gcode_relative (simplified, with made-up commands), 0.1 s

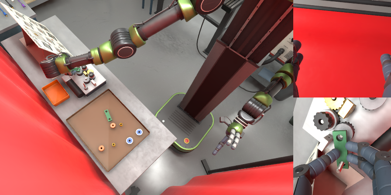R 513 -653 949, -25 -15 -96, 77 57 -29, 9, tips 0 -12 143, 12 14 146, -12 14 146. L 360 214 1069, 100 0 7, 7 0 -100, 126, tips 0 75 145, 12 -74 147, -12 -74 147. Base. Camera 721 22 1857, -36 -24 -90, -67 74 7

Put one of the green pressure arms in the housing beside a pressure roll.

T1 G91 G1 X0.7 Y0.6 Z-2.6 A0.0 B0.0 C0.0 S0.0
